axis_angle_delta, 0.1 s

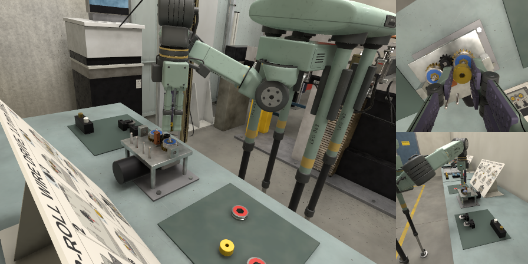R 650 6 155, 0 0 -100, 40 92 0, 24. Base. Camera 958 459 390, -60 -68 -43, -77 63 9

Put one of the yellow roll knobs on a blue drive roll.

position: 0.0 0.2 -0.9; rotation: 0.09 -0.08 0.99 0.8; gripper: 1.2
base: 0.0 0.0 0.0
